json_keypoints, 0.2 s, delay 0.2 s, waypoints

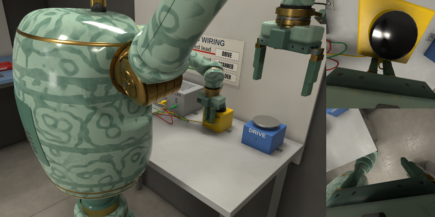R 306 -362 391, 0 0 -100, 0 -100 0, 110. L 525 61 52, -1 0 -100, 17 -98 0, 14. Base. Camera -224 -687 584, 51 75 -42, 83 -56 1
{"right": {"points": [305.8, -362.1, 511.3, 305.7, -296.9, 391.4, 306.0, -426.9, 391.3]}, "left": {"points": [526.4, 61.8, 171.9, 527.7, 44.7, 52.0, 521.8, 78.0, 51.9]}, "base": [0.0, 0.0, 0.000]}

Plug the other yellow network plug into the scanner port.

{"right": {"points": [307.4, -361.9, 511.3, 307.2, -296.8, 391.4, 307.6, -426.8, 391.2]}, "left": {"points": [536.5, 64.8, 171.5, 538.1, 54.6, 51.6, 534.6, 74.3, 51.5]}, "base": [0.3, -0.2, 0.000]}
